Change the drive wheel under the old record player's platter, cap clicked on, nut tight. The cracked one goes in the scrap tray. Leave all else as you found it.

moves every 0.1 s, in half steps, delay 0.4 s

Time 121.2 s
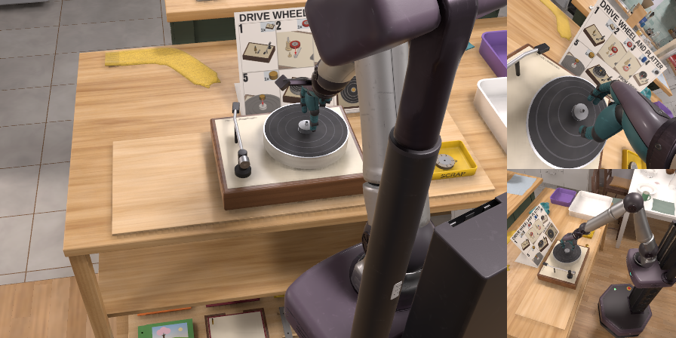C545 R537740538500600500492500600054t515512624i524581625m506580626r490541563l478540556e549624449

R628564455500510500500
R618580459500510500500l501499501
R601592464500510500500
R584598470500510500500
R561590479500508500500
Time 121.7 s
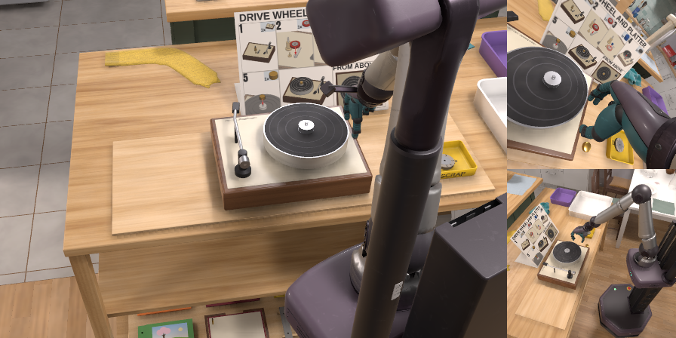C545 R561743530500600500498500600052t515513624i523581625m506580625r490541566l478540558e566623446

R542576486500506500500
R524554490
R511534492
hold
hold
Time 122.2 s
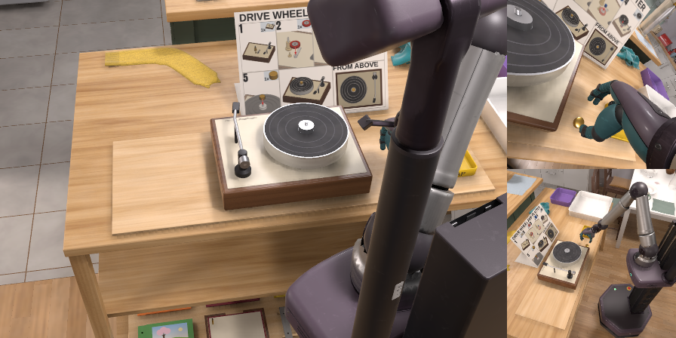C545 R582762523500600500505500600052t515513624i523581625m506580625r490541566l479539559e587633453

hold
hold
hold
hold
R498498499
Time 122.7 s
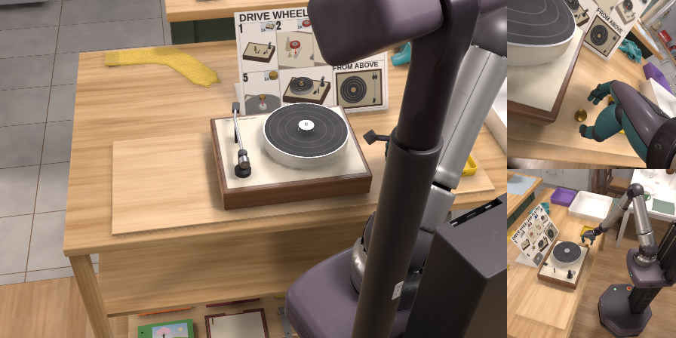C545 R585770522500600500507500600052t515513624i523581625m506580625r490541566l479539559e592638457

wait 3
R499504497e508504502
R497510496t500509499i500496499m500496499r500500499e511510506
R498522495t500503500i500497500m500497500r500499500
R498530495t501513499i500494500m500494499r500500499l500501499
R500532496t500498501i500499501m500500501r500500501l500500501
R499528497l500500501
R499522497
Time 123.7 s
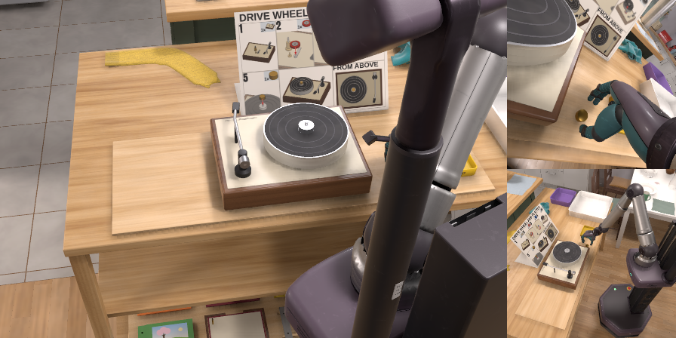C545 R585770522500600500507500600049t515515624i523580625m506579625r490541566l479539559e593639458

R499514497m500501500
hold
hold
hold
Rt500507500i500493500m500494500
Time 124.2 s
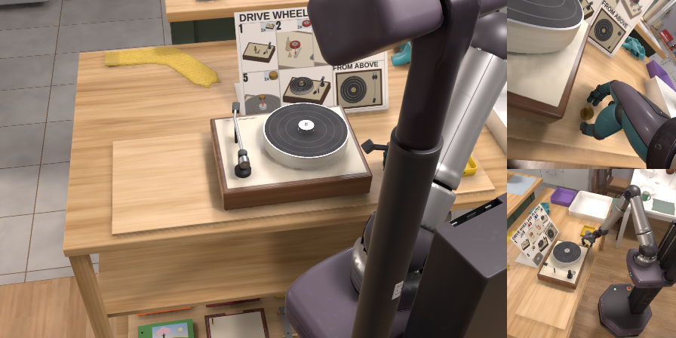C545 R585777522500600500507500600045t515517625i523577626m506577626r490540567l479539560e596644462

Rt500513500i500487500m500488500
Rt500513500m500488500
Rt500506499i500496499m500497499r500500499l500500499
Rt501518494i499490497m500491496r500500497l500500498
Rt503529489i498485495m499486494l501500497
Rt504535484i497480493m499482492r500500497
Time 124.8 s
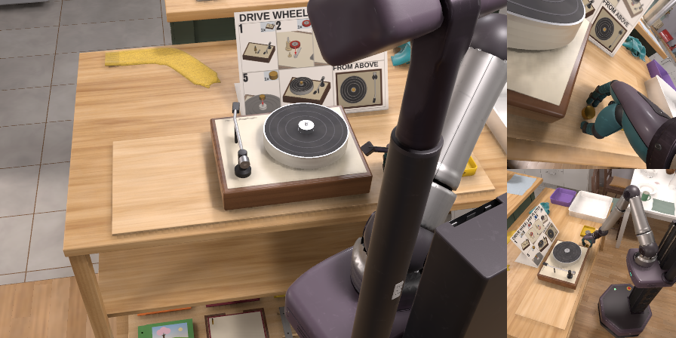C545 R585777522500600500507500600033t515523625i524570626m506572626r490540567l479539560e596644462

Rt504536483m499481492r500500497l501501497
R498496499t504535484i497481493r500500497
R498494499t503531486i498482493m500483493r500500497l500500498
R499490497t503527489i498484495m501486495r500500497l500500498
R499482497t502522492i498487496m501489496l500500498
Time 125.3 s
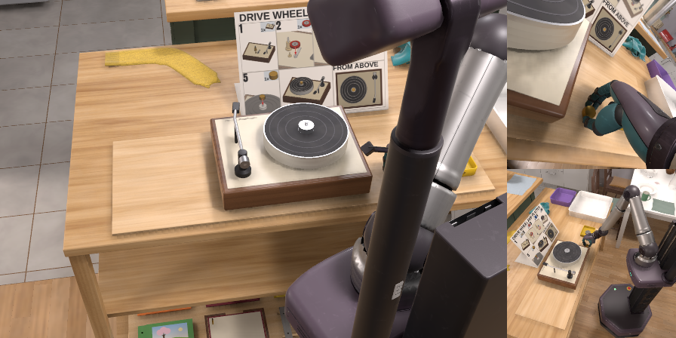C545 R585777522500600500507500600018t515532624i524563625m505565624r490540563l479539557e596644462

R499474497t501518494i497490497m500491497r500501497l500501498
R499470497t501513496i498492497m500492497l500501498
R501472498t500510497i498493498m500494498
R501480498t500509497i499494498m500495498r499501499l500501499
Rt501512496i499493498m500493497
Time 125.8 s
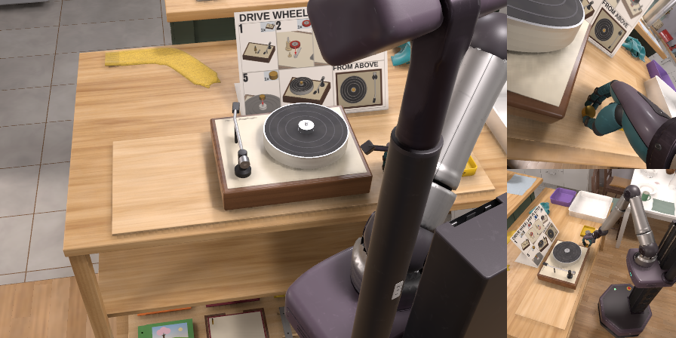C545 R584776522500600500507500600018t515531624i525563625m506566625r490540559l479540553e595643461

Rt501516495i499491497m500492496r500501499
Rt502521493i498489497m499490496r500501499
Rt502525491i498488496m499488495
Rt503526490i497487495
R499494497500496500500t503525491i498487496
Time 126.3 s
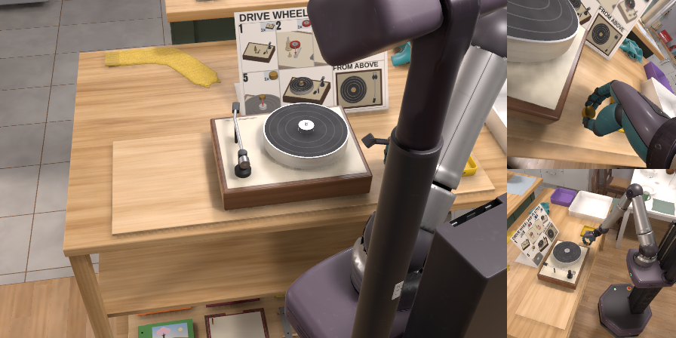C545 R585771522500600500507500600020t515530624i524563625m506565625r490542557l478541551e593639458

R499486497500488500500t503523492i498488496
R496470498500470500500m500489496
R490450501500446500500t502521493i497489496
R481434506500422500500t502519494i497490497m500490497
R472420510502402501500t502517495m500491497
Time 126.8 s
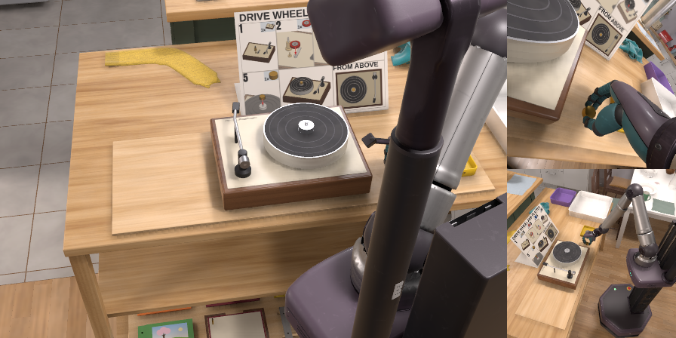C545 R584771522500600500506500600018t515531624i524563625m506565625r490543556l478541551e593639458

R465412515502388501500i499491497e645592412
R456410519502382501500t501516495m501492497e620608451
R443416522502378501500t501515495i499492497m501493497e580608504
R431428522501378503500t501514496i498493498
R422440526501378503500
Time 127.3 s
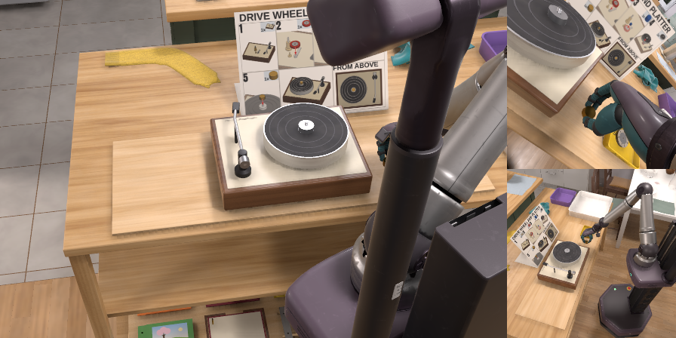C545 R581762522500600499465501594019t515530624i523563625m505565625r490543556l478541551e611642444

R414452529499378502500t501516495i498491498
R407460529499378502500t501517495i498491497m499492497
R403466528499378502500
R401470528499378502500t502516495m500492497
R399474527497378501500i499491497
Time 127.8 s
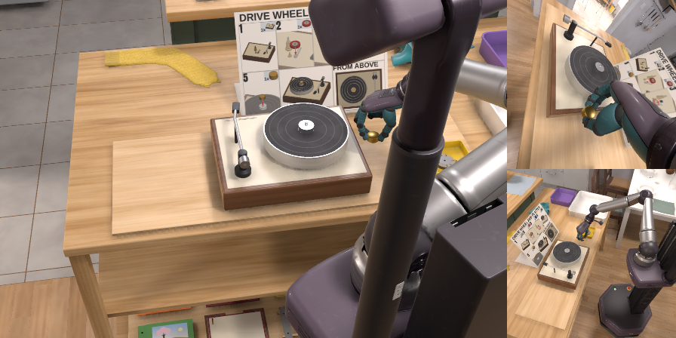C545 R569745527501600500406501533019t515530624i524563625m507565625r490543556l478541551e627663445

R399480527498380499500t502517495e350544626
R402488527498384499500
R415498523500400500500
R431508518500420500500
R453516511500446500500
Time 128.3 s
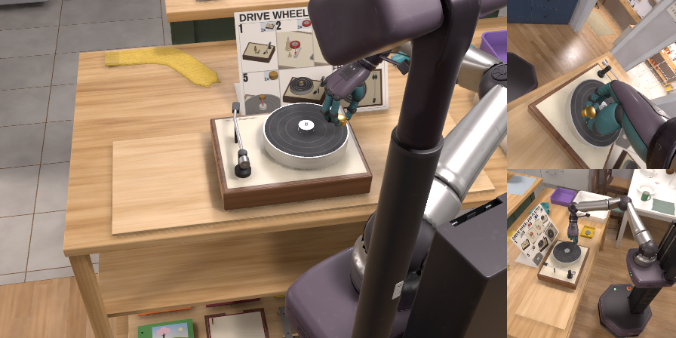C545 R550738534500600501415500447019t515530624i523563625m506565625r490543556l478541551e610675474

R473522504499468497500
R488522501
R496516500
R498508499
R498504499502500501500
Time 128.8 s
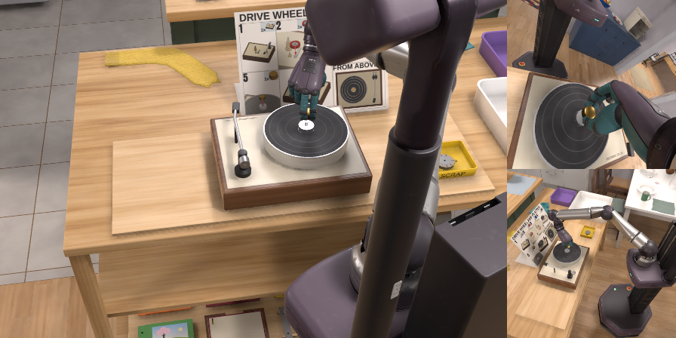C545 R533738539499600500469500405019t515530624i524563625m506565625r490543556l478541551e582681491

hold
hold
hold
R504498497
R504500497
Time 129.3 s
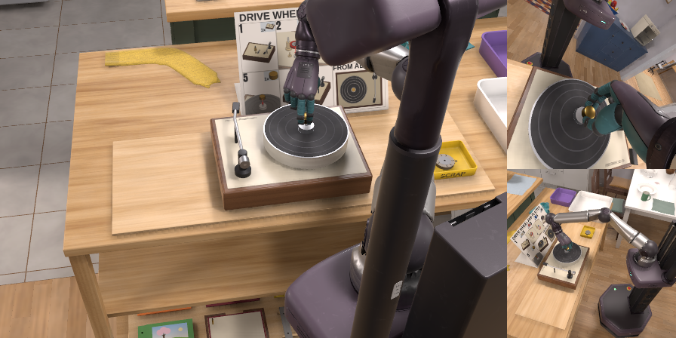C545 R532742540500600500475500403019t515530624i524563625m506565625r490543556l478541551e578683492

R505504498
R503508499
R503508499
R501508498
hold
hold
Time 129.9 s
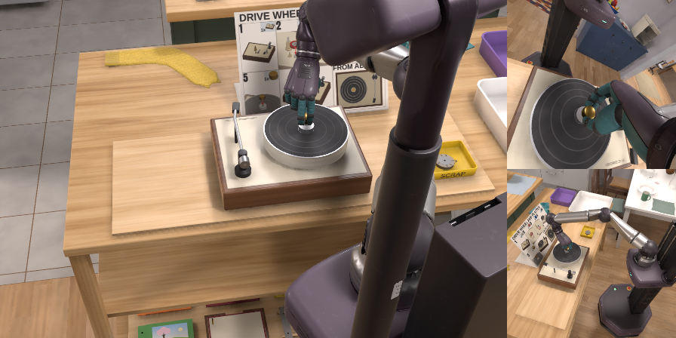C545 R532742540500600500475500403019t515530624i524563625m506565625r490543556l478541551e579683492

hold
R496506498t501518494i498491497m500492497
hold
R496506498
Rt502519494i498490497m500491497
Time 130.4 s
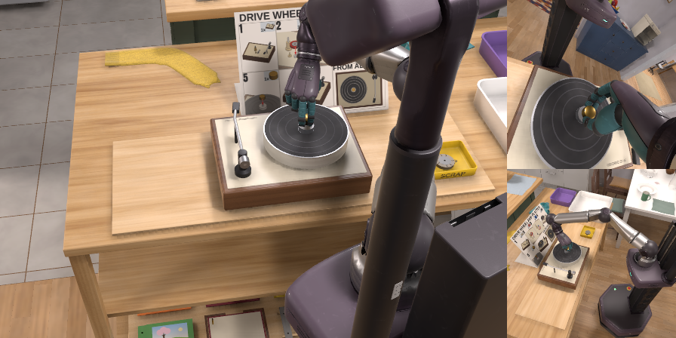C545 R533743540500600500475500403019t515530624i524563625m506565625r490543556l478541551e579684492

Rt502520493m500490496
Ri498489496
hold
hold
R499498497500508500500
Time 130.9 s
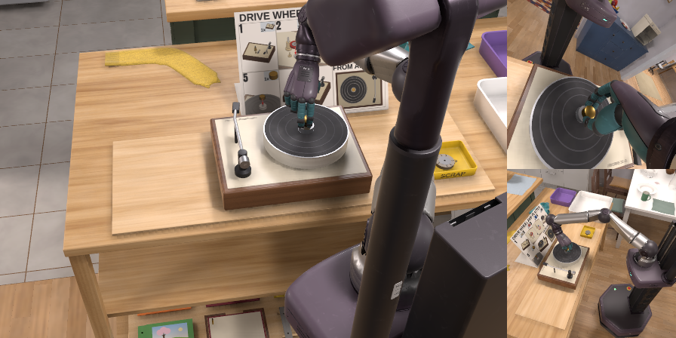C545 R532744540500600500475500403019t515531624i524563625m506565625r490543556l478541551e579684492

R499498497500520500500t502520493i498488497m499489496
R499498497500542500500t502521493
R499498497500562500500i498488496e555500482
R499498497500580500500t501520493m500490496e576496473
R501498498501594503500t501518494i498489496m500491496
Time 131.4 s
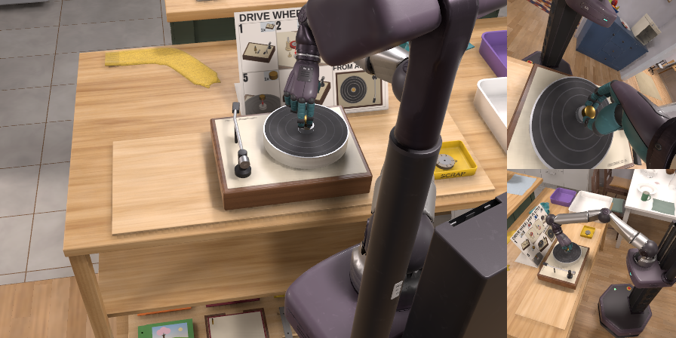C545 R532744540500600500474500404018t515531624i524563625m507565625r490543556l478541551e579684492

R499496497501600503500t501517494i498491497m500492497
R499496497501604503500t501516495m500493498
R498496499500604500500
R498496499500606500500
R498496499502606501500e555436432
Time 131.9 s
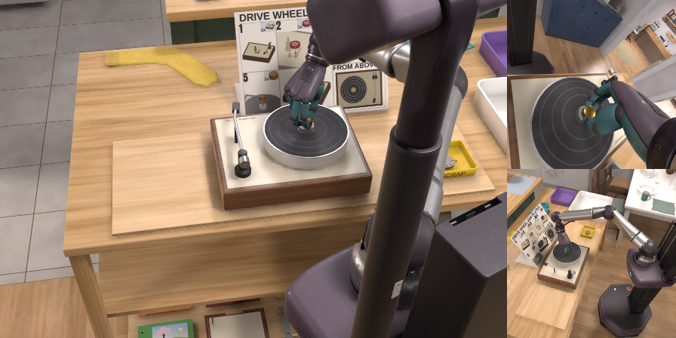C545 R532745540501600500434500425018t516530624i525563625m506564624r490543556l478541551e591683488

R499496497502606501500e536422433
R499496497502606501500t500516495i498492498m501495498
R499496497502604501500
R499498497502604501500t500515496
R499498497502604501500t501515496i498493498m500495498
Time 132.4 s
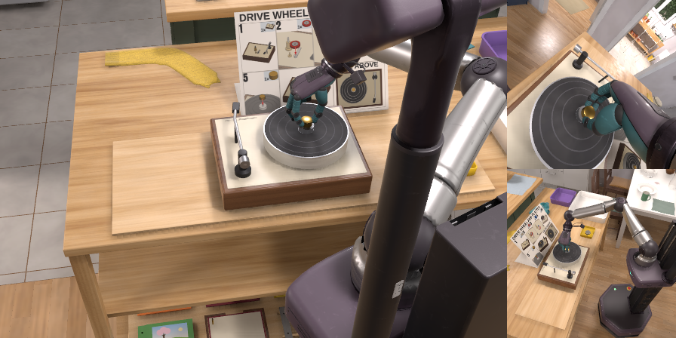C545 R532745540501600499400501493019t516530624i524563625m506564625r490543556l478541551e607673475

R499498497502598501500t502514496
R499498497503590499500i498494498
R499498497501582498500t504513496i498495498e311408467
R501496498501572498500t504515496i498494498e317434469
R501498498500566500500t504517495i498492498m500493498e327458471
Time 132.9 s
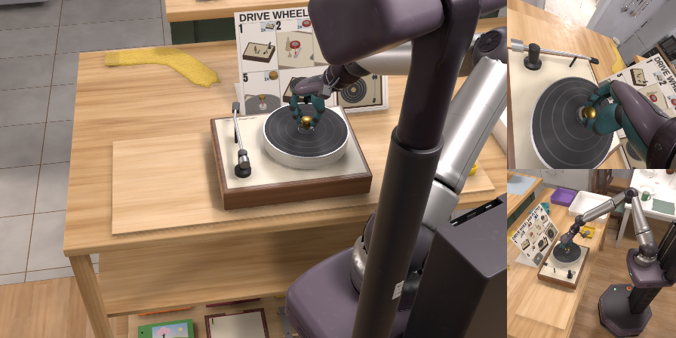C545 R532745540500600499424501565019t514529624i524562625m507564625r490543556l478541551e600648464

R501498498501564498500t504520493i498490497m500492497e332476471
R501498498501566498500t504520493m500491497e339490470
R501498498501568498500e352502471
R501498498499570497500t503519494e367514474
R500498500499580497500e375524476
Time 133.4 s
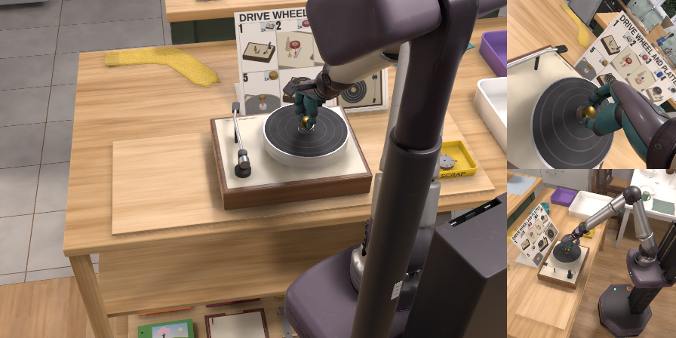C545 R532745540499600499478500597019t514530624i523563625m506565625r490543556l478541551e556628456

R500496500499592497500e384532483
R500498500499602497500t502518494m500493497e398540495
R501498498499604497500e417546507
R501498498499606497500t502517495i498491497m500493498e432550520
R501498498499606497500
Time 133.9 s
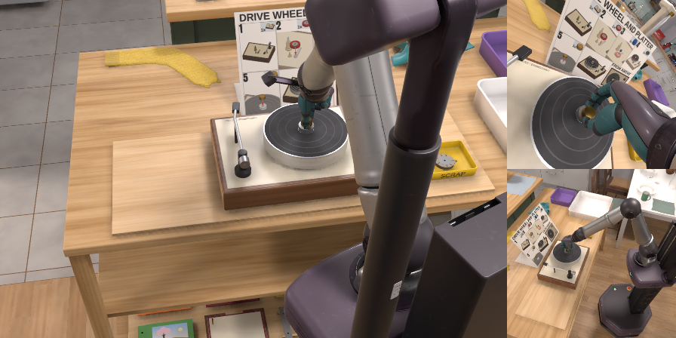C545 R532745540498600500524501597019t515530624i524563625m506564625r490543556l478541551e533629451

R501498498498606499500
R501498498498604499500
R499498497497604501500t502516495m500494498
R499498497497604501500i499492498
R499498497499604502500t502515496
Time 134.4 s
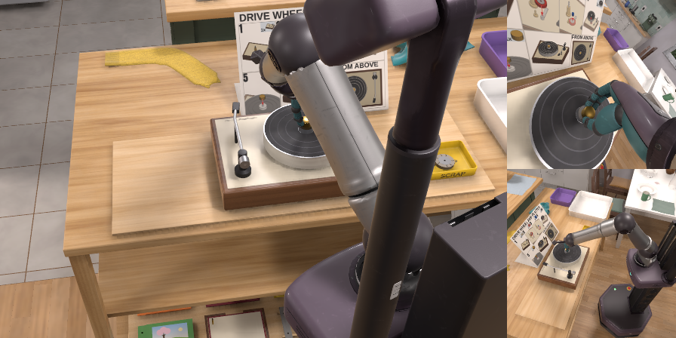C545 R532745540500600501584500554019t515530624i523563625m506564625r490543556l478541551e516638453

R502498496499602502500m500494498
R502498496499594502500t502514496
R502498496497582501500t502513496m500495498
R500498496497564501500t501512497i498493498
R499498497499544502500t501511497m500496499
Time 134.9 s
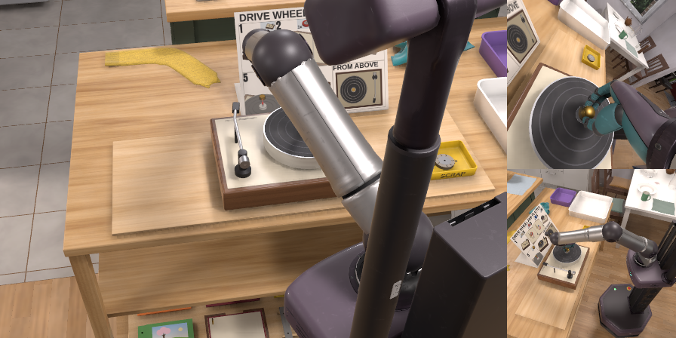C545 R532745540500600501596500471019t515530624i524564625m506565625r490543556l478541551e511655467

R501498498500524500500m500497499
Rt500510497
Ri499494498
hold
Rt500512497i499493498
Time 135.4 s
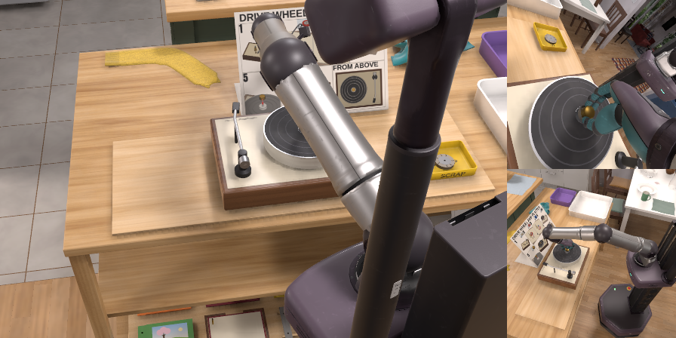C545 R532745540500600500571500429020t516529624i524564625m506564625r490543556l478541551e515662475

Rt500514496i498492498m500495498
Rt500507498i499496499m500497499
R500498496500496500500t500499500i500500499m500500501
R500498496500492500500t500498500i500502500m500502500
R501498498500490500500t500496500i500504500m500505500
R501498498502484501500t499490500i500511500m500511500r500499502l500499501
R503500499502476501500t499489500i499514500m500511500r500497503l501497503
R503498499500454500500i500509500m500507500r500498506l500498505
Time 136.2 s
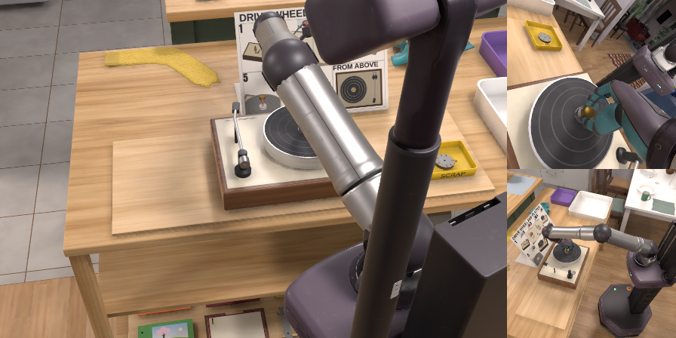C545 R532745540501600500569499427023t516527624i524565625m506565626r490543556l478541551e515663475

R503500499500428500500t500497500i500502500r500499504l500499503e483458459
R501498498500400500500r500500503l500500502
R501496498500376500500r500500502l501500502
R502496496500362500500r500500502
R502498496501356498500r500500502l500500502
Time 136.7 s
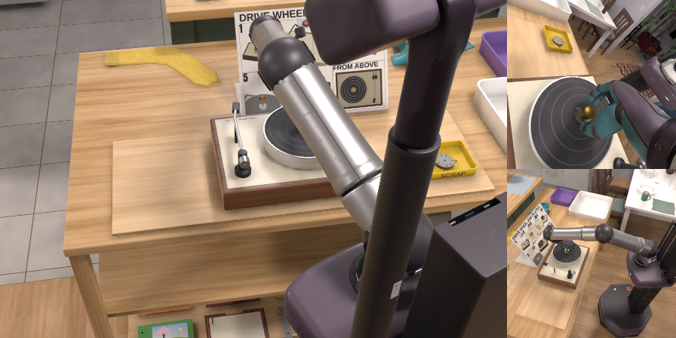C545 R532745540500600500581500442046t515517624i524579625m506577625r490540561l478539555e513660473

R502498496501354498500r500500502l500500502
R499498497501352498500r500500502
R499498497500358500500l500500501
R500500496502370501500l500500501
R502500496501382503500
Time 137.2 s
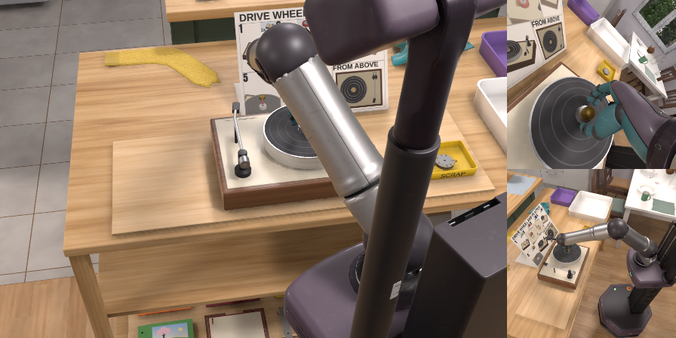C545 R532745540500600500595500530046t515516624i524577625m506577625r490540564l479539558e512644458

R502498496502400501500
R504496500502418501500
R503496499502430501500e625486524
R504496500501436503500e638496526
R504496500501438503500e651508527
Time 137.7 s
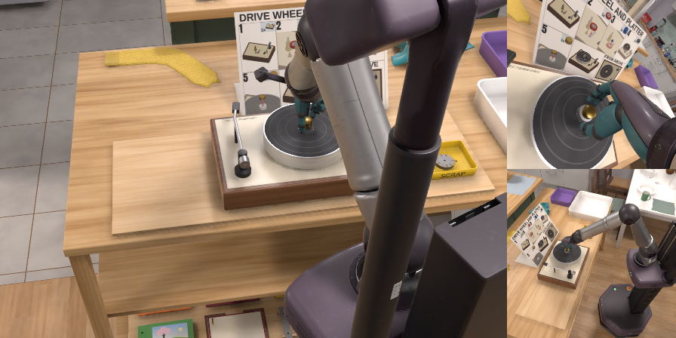C545 R531745539500600499528501596046t515516624i524577625m506577625r490540566l479539560e527631451

R504496500501438503500
R504496502501438503500
R504494502501436503500e666552526
R503494504501436503500e653564523
R500496500501422503500e664596529
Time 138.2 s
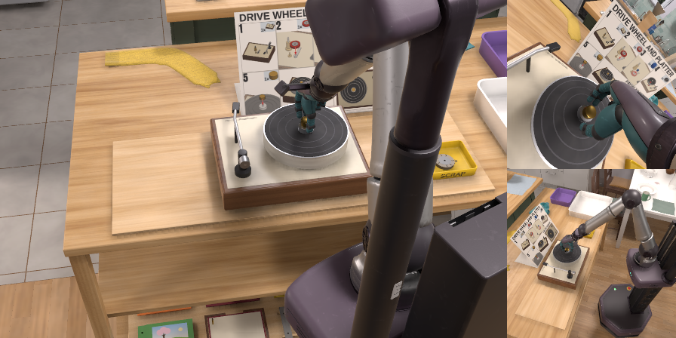C545 R531745539501600499472501596046t515516624i524577625m506577625r490540566l479539560e561629457

R500496500501400503500e672638538
R504494502500380504500e655670549
R507492504500366504500
R506494501500358504500
R504498497499354502500
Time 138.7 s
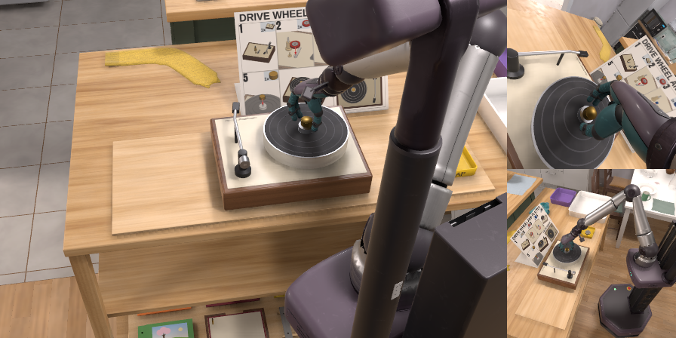C545 R531745539502600499432502573046t515516624i524577625m506577625r490540566l479539560e588639461

R502500496497352501500
R500500496497352501500
R500500496497358501500
R499498497496370498500e378544566
R499498497497390496500
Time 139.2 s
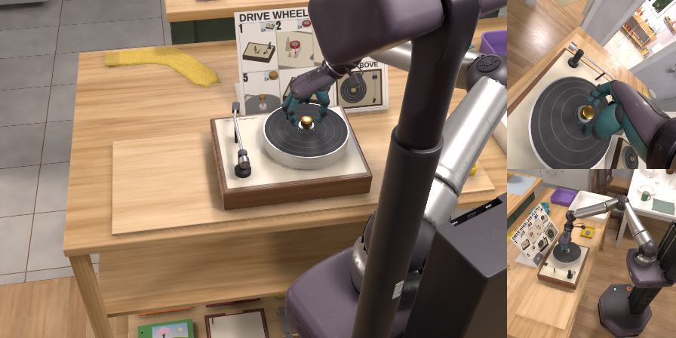C545 R532744540501600501402501482046t515516624i524577625m506577625r490540566l479539560e607671474

R497498496497418496500
R499498497497446496500
hold
hold
hold
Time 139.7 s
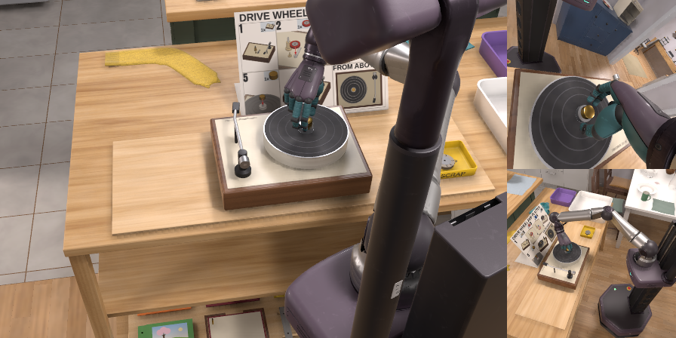C545 R532744540499600501462500407046t515516624i524577625m506577625r490540566l479539560e582684491

hold
hold
hold
Rt500511500i500489500m500489500
Rt500512500i500488500m500488500
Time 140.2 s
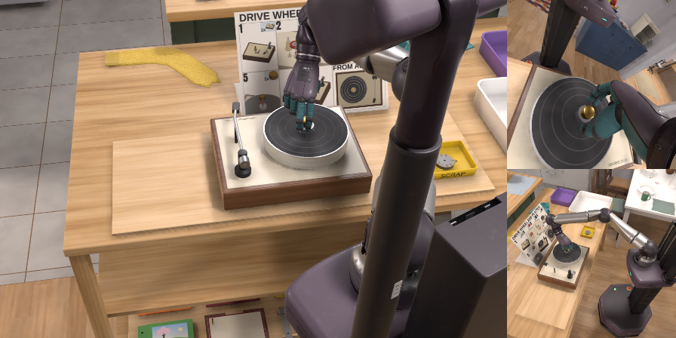C545 R532744540500600500474500404046t515516624i524577625m506577625r490540566l479539560e579684492

Rt500512500i500488500m500488500
Rt500509498i499495499m500495498r500500499l500500499
Rt502522492i498489496m500490495r500500498l500501498
Rt504535484i497482493m499484492r500500497l501500497
R500498496502504501500t504536483i497481493m499483492r500500497l501501497
R500496496502512501500t505536482i497479492m499482492r500500497
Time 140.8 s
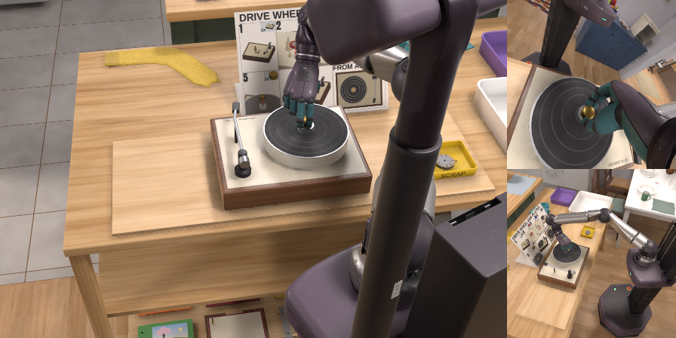C545 R532744540500600500474500404023t515528625i524566626m506565626r490540566l479539560e578684492

R500496496502528501500t505534484i498480493m500484493r500500497l500500498
R500496496500548500500t505531486i498482494m500486494r500500497l500500498
R502496496500568500500t504527489i498486496m500488495l500500498
R502498496500586500500t504522492i498489497m499491497r500501497l500501498e582488467
R502498496502598501500t503518495i498491498m500493498l500501498e594482455
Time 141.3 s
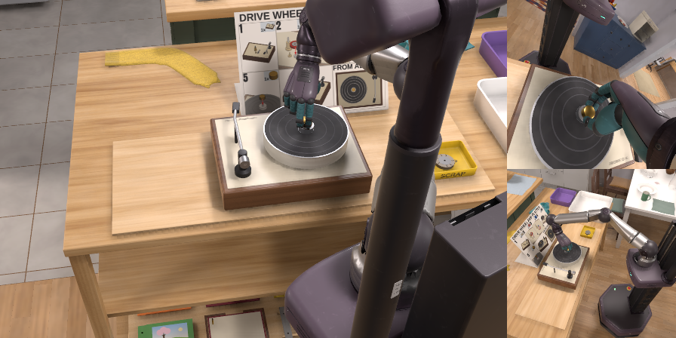C545 R532745540500600500470500405018t514531624i523564625m505563624r490540562l479540556e579684492

R500498496502604501500t503514496i498493498m500495498r500501498l500501498e595474446
R499498497502606501500t503511497i499494498m500496498r500501498e588464438
R499498497500606500500t503509498i499495499m500497499l500501499e578452435
R499498497501606503500t503511497r499502499
R500498496501606503500t503517495i498492498m500494498
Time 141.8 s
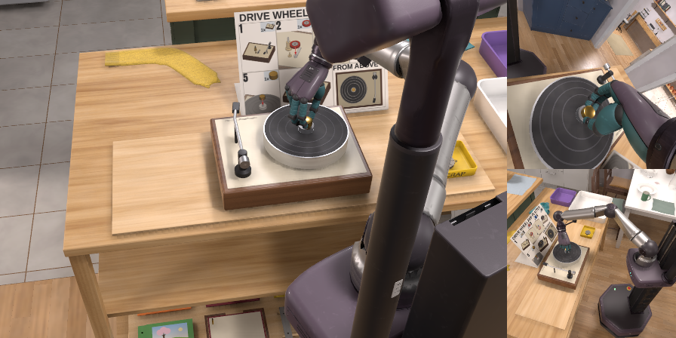C545 R532745540500600500424500435019t514530624i524564625m506563625r490541558l479541552e592682487

R500498496502606501500t503518494
R498498495502606501500t503519494i499490497m500493497
R497498496502606501500t503518495m500493498
R497500496502606501500
R497500496500602500500
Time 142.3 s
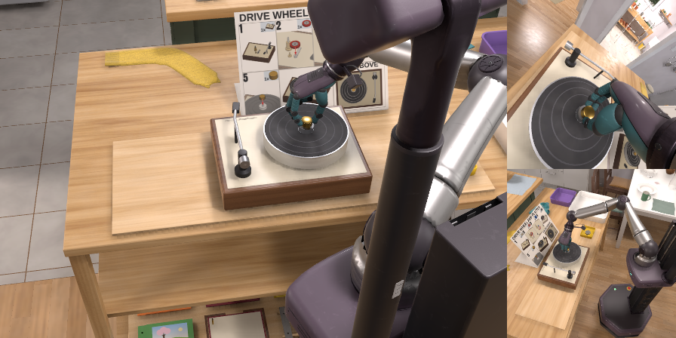C545 R532745540500600500400500507020t515529624i523564625m506563625r490543556l478542551e608671474

R498498495501594498500t504517495i498493498m500495498
R498498495503586499500t505515496i499494499m500496499e323398466
R500498496503576499500
R499498497503568499500t505514496
R499498497500564500500t505513497i499494498e326466468
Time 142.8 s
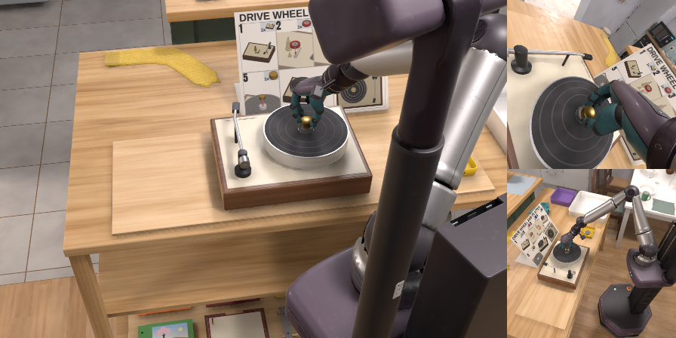C545 R532745540500600499438501579019t513529624i524563625m506563625r490543556l478542551e589639462

R497498496501564498500t505511497m500496499e333482469
R497498496501566498500t505510498i498495499m500497499e344496469
R498498499501568498500t505511498i498494499
R498498499501574498500t504512497m500496498
R498498499501586498500t504511497m500496499
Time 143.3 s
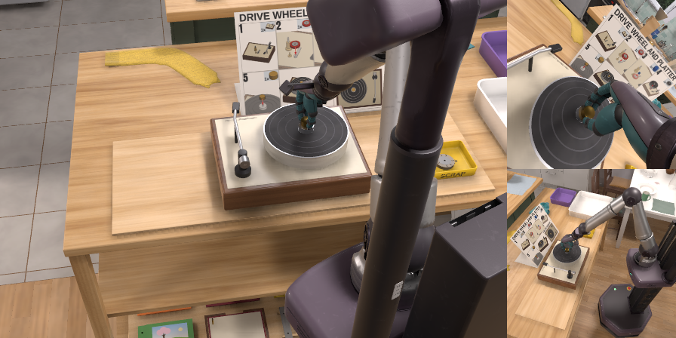C545 R532745540499600499481501598019t514529624i524564625m506563625r490543556l478542551e560628457

R496498498501596498500t503509497i499494498m500497499
R496498498499602497500t503508498i499495498
R497498501499604497500m500498499e418550508
R497498501499606497500t503512497i499494498m500496499e436554522
R497498501499606497500t504517495i499491498m499494498e447558535
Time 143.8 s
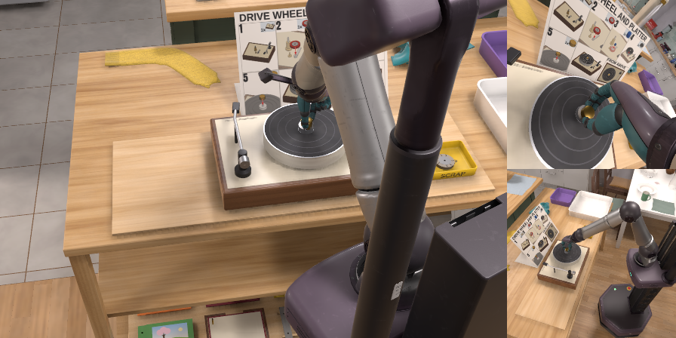C545 R532745540499600500542501591020t515529624i524564626m506563625r490543556l478542551e525631450

R498498499499606497500t504519494i499490497m499493497e457564545
R498498499499604497500
R500498500500604500500t504517495i499491497m500494498
R500498500500604500500t504516495
R500498500499606502500
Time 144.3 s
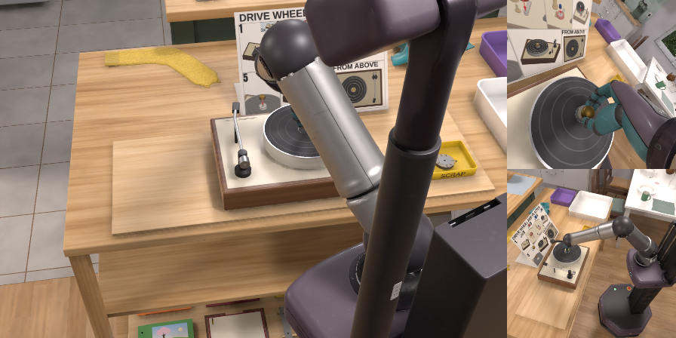C545 R532745540499600500591500542019t515529624i524564625m506563625r490543556l478542551e513640453

R500498500497602501500
R502498501497594501500i498491498
R502498501497578501500
R503498499499558502500t503515496
R503498499500538500500
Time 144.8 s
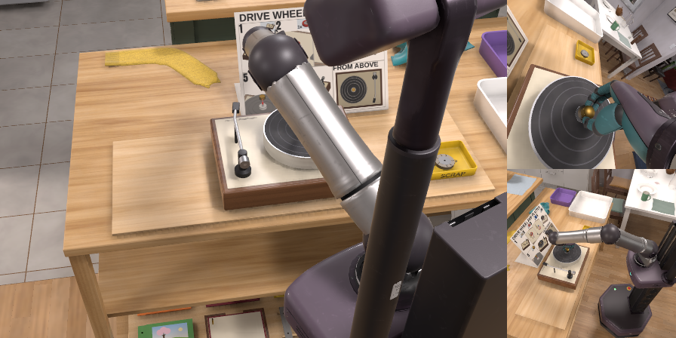C545 R532745540500600501594500467019t515530624i524564625m506563625r490543556l478542551e509654464

R503498499500520500500t503514496i499491497m500495498
Rt503513497i499492498m500496499
Rt503512497i499493498
Rm500497499
Rt502510497i499494498
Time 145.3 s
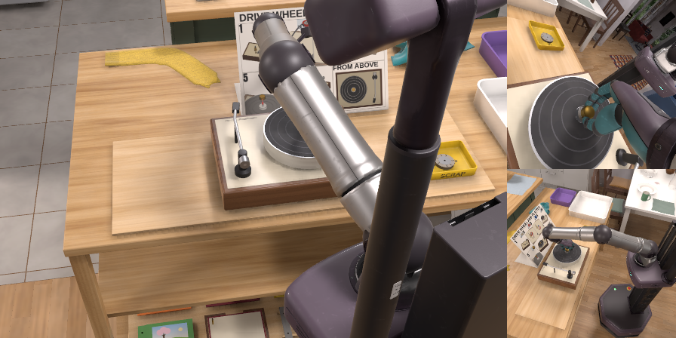C545 R532745540500600500568500427019t516529624i524564626m506563625r490543556l478542551e514663475

Rt502508498i499495499m500498499
R503498499499498502500t501504499i500498499m500499499
R501498498499496502500t500499500i500501500m500501500
R501498498500492500500t500497500i500503500m500503500
R501498498500490500500t500496500i500504500m500505500
R501500498500482500500t500487500i500512500m500514500r500500503l501498502
R501500498500472500500t500490500i500510500m500511500r500499504l501498503
R501498498500446500500r501497505l501498506
